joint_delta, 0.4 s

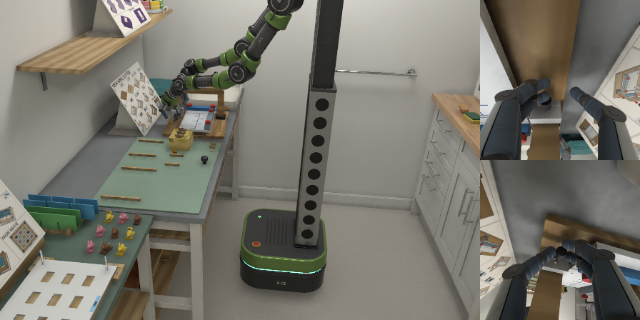R joints 13 27 44 61 -58 123, 637 -195 53, -7 50 -87, -90 -40 -16, 10, tips 0 -14 146, 12 12 147, -12 14 147. L joints -22 24 52 -8 -30 -145, 648 -39 48, 8 -30 -95, 100 3 8, 30, tips 0 24 145, 12 -23 147, -12 -23 146. Torso joints 816. Base. Camera 76 2133 949, 8 -88 -46, -99 -10 3

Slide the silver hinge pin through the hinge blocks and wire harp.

R500505481508508485497t500501500i500500500m500496499 L485515477474506532501t500501500i500500500m500500500 B500500500
